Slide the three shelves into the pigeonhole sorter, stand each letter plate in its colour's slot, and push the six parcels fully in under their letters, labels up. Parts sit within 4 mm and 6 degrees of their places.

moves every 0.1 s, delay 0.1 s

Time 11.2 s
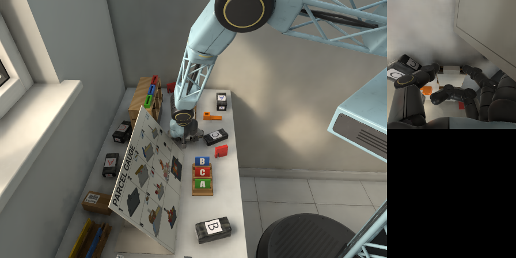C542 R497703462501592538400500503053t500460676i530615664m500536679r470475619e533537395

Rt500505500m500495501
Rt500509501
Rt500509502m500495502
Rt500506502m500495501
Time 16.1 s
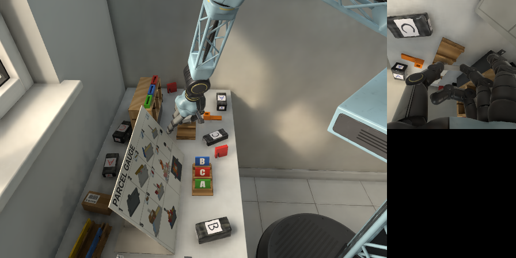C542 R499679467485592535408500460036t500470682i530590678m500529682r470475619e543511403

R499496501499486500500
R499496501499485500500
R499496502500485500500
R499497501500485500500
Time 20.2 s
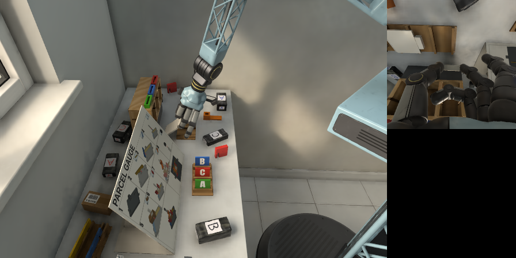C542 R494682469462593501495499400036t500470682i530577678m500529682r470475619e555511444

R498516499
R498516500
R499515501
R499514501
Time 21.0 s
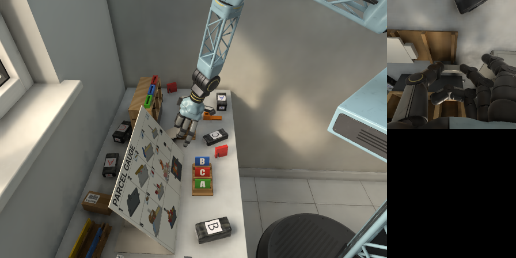C542 R493695469462593501495499400036t500470682i530577678m500529682r470475619e548523441

hold
hold
hold
Rt500531488i500493500m500482495
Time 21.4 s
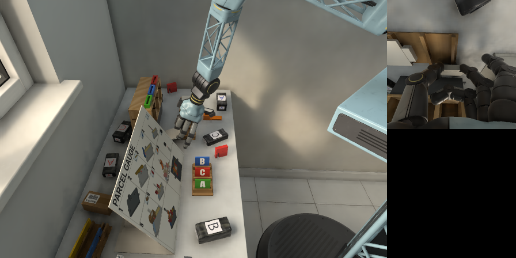C542 R493697469462593502495500400036t500470682i530577678m500529682r470475619e547524441

Rt500533487
Rt500529488i500493500m500480494
Rt500521491i500495500m500471492
Rt500518493
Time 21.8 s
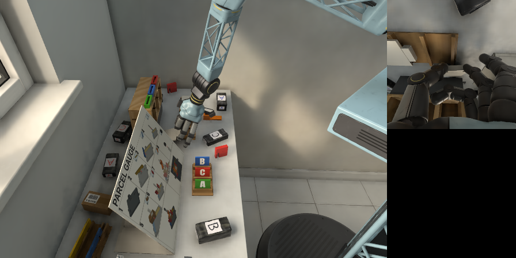C542 R493697469462593501495499400034t500482678i530570678m500539683r470475619e547524441

hold
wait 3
R500497500
R500492500
R501486500
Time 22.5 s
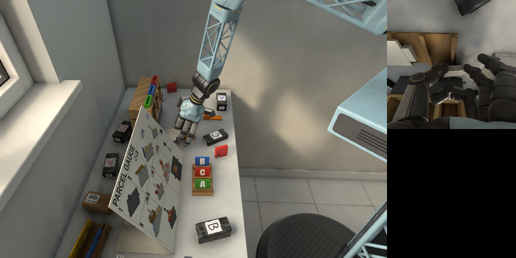C542 R493697469462593501495499400033t500482678i530567678m500539683r470475619e547524441

R501482500
R501481501500499502500
R502483503499498504500
R502485503498498507500
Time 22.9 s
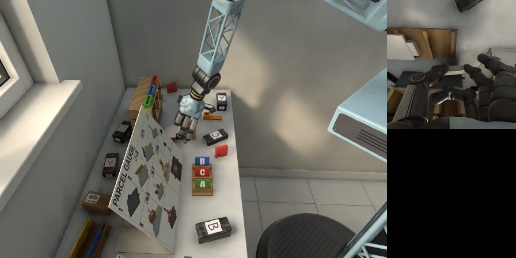C542 R493690469461592501495500400033t500482678i530567678m500539683r470475619e550518441

R501486503497498508500
R501486502497498508500
R501485503497498508500
R502486503497498509500
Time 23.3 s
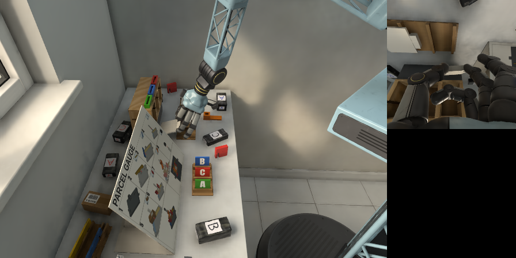C542 R493685470453588497498496400033t500482678i530567678m500539683r470475619e552515441

R502487503497497509500
R501487503497497509500
R501486503497498509500
R502486502497498508500
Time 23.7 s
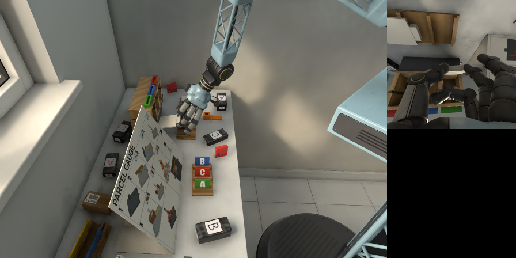C542 R493679471443582492502492400033t500482678i530567678m500539683r470475619e555513445

R502486501497498508500e507498510
R501488502497498507500e506499509
R501492502498498506500
R501496501
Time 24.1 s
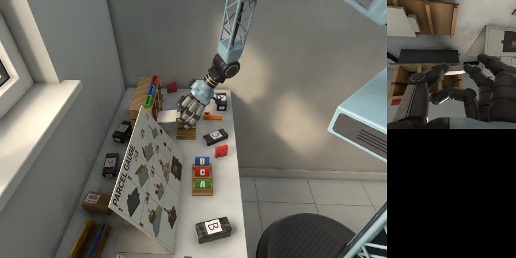C542 R494673471435575488506489401033t500482678i530567678m500539683r470475619e557512449

hold
hold
hold
hold
R500499500499500501500
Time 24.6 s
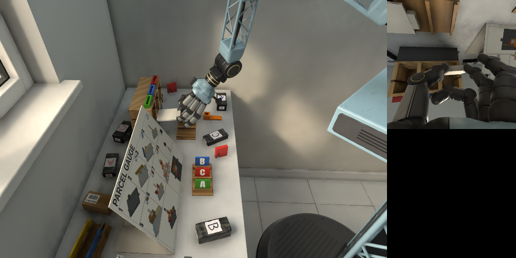C542 R494672472433573486507488401033t500482678i530567678m500539683r470475619e558512450

R499499500499501503500
R498500500500501505500
R496500500500501506500
R495500500499501505500
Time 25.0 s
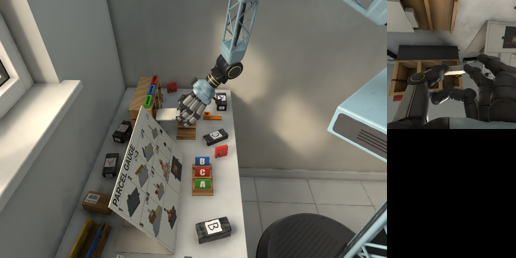C542 R493672472429570487507488401033t500482678i530567678m500539683r470475619e558513451

R495500501499501504500
R497500500
R497500500
hold
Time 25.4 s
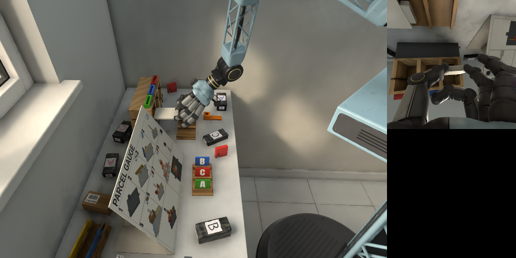C542 R491672472426566487506487401033t500482678i530567678m500539683r470475619e558515452

hold
hold
R499499500
hold
R497498501
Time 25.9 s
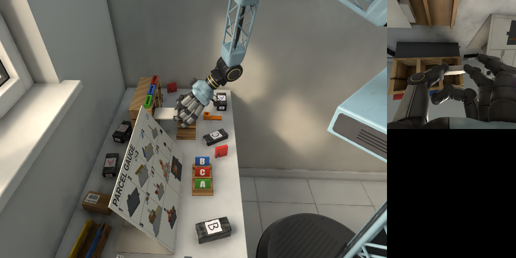C542 R491672472426566487506487401033t500482678i530567678m500539683r470475619e558515452

R496499501
R495499500
R495499499
R495499500
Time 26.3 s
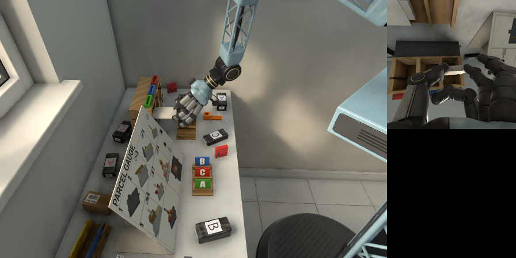C542 R489672472426566487506487401033t500482678i530567678m500539683r470475619e558515452

R495499500
R495500500
R495499500
R495499500
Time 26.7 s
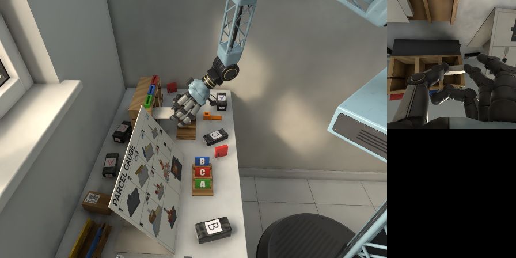C542 R487672472426566487506487401033t500482678i530567678m500539683r470475619e557515451

R496499500
R496500500
hold
R499500501
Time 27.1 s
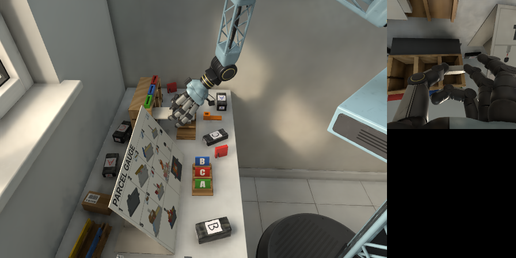C542 R485672472426566487506487401033t500482678i530567678m500539683r470475619e557516451

hold
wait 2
R498500500
R496500500
R494500501
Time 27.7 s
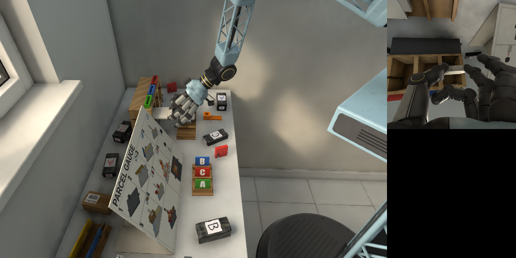C542 R485672472426566487506487401033t500482678i530567678m500539683r470475619e557516451

R492499501
R492499501
R492500501
R492500501
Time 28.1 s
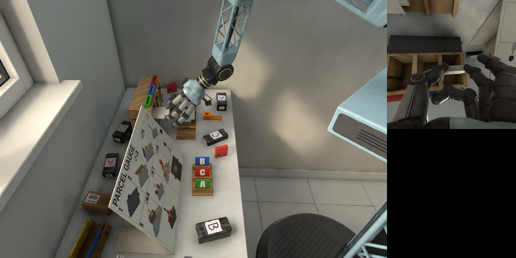C542 R482672472426566487506487401033t500482678i530567678m500539683r470475619e556516451

R491500501
R491500501
R491500501
R492499501
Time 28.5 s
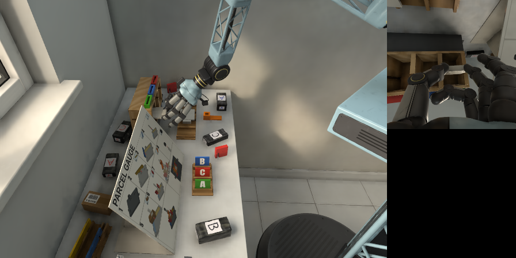C542 R478672473426566487507487401033t500482678i530567678m500539683r470475619e555518450

R492499500
R491500500
R490500500
R491499500
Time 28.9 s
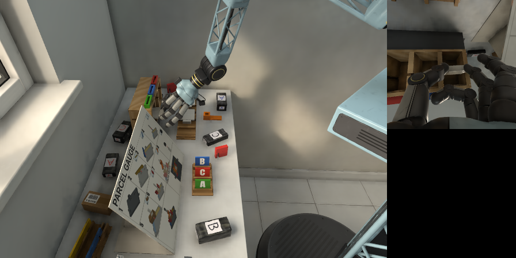C542 R475672473426566487507488401033t500482678i530567678m500539683r470475619e555519450

R492499500
R492499500
R491499500
R493499500
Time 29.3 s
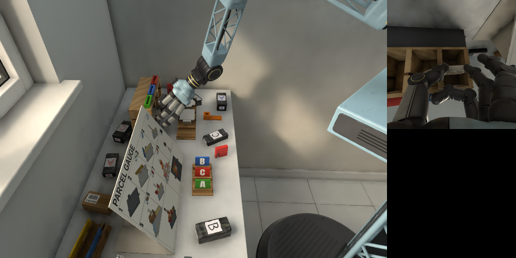C542 R471672473426566487507488401033t500482678i530567678m500539683r470475619e554520449

R493499501
hold
Rt500516494
Rm500466491
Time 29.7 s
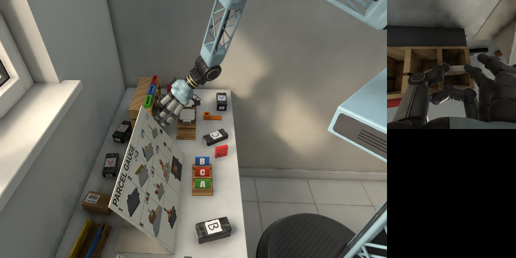C542 R470672473427567487506487401033t500484677i530567678m500540683r470475619e554520449

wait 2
R495498500
R496498500
R497498500
R499498500
R500498500
R501498500
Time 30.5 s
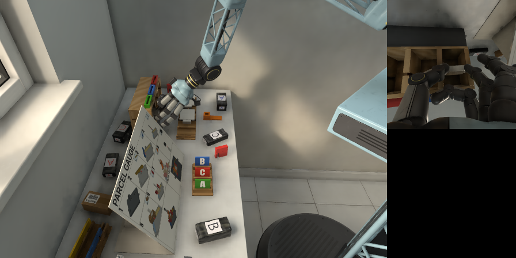C542 R470672473427567487506487401033t500483677i530567678m500540683r470475619e554520449

R502498500
R503498500
hold
hold
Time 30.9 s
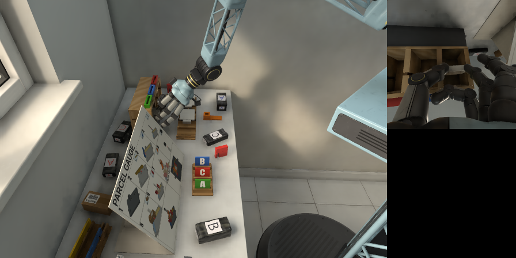C542 R471672473426566487506488401034t500483678i530567678m500540683r470475619e554519449

hold
Rt500483500m500511500
Rt500486499m500516500
Rt500488497m500517500
Rt500485498m500507500
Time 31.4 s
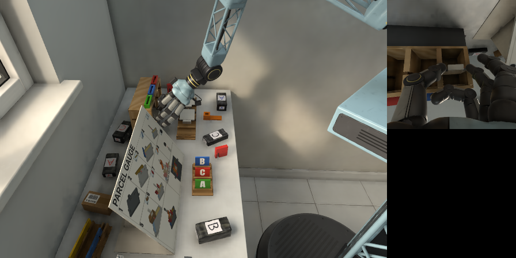C542 R471671473426566487506488401053t500473677i530567678m500550683r470475619e554519449

Rt500481499m500496500
Rt500481500m500495498
Rt500490501m500499498
Rt500498500m500502497
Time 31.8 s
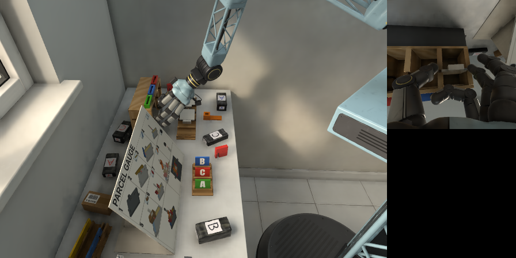C542 R471672473426566487506487401072t500454676i530567678m500549682r470475619e554519449

Rm500501497
Rt500502500m500499498
Rm500498498
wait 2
R506499500
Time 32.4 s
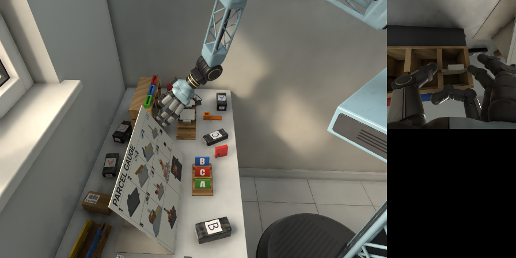C542 R471672473426566487506487401071t500455676i530567678m500549678r470475619e554519449

R514499499
R522498499
R526498499500501500500
R522498501501505499500
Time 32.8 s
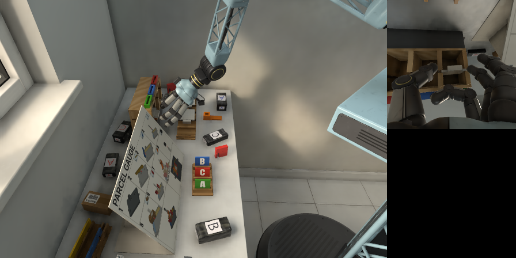C542 R476671472426566487506488401070t500455676i530567678m500548678r470475619e555518450

R516500503501509497500
R511501504501512495500
R511502505501514494500
R511502506502514494500
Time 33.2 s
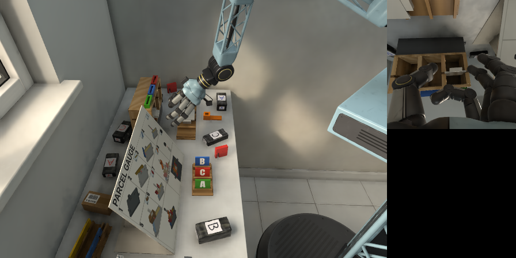C542 R483671473428569495495488401070t500455676i530567678m500548678r470475619e555514447

R510501505502514494500
R509501505502514495500
R509501505502514495500
R510502505502514494500
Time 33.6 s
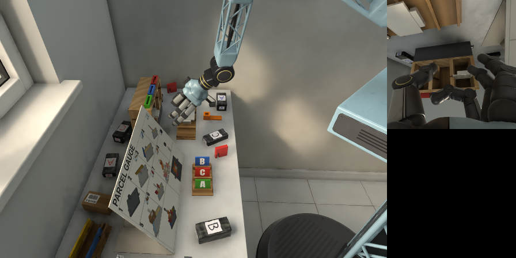C542 R487672476433574510476491403070t500455676i530567678m500549678r470475619e553511439

R510501505502514494500
R510502505502514494500
R508502505502514495500
R506502504502512495500
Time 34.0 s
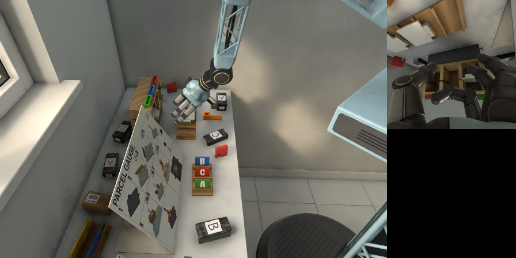C542 R492673479442578523457496410070t500455676i530567678m500549678r470475619e550509429

R505501502501509496500
R502500501501505498500
hold
R500500500
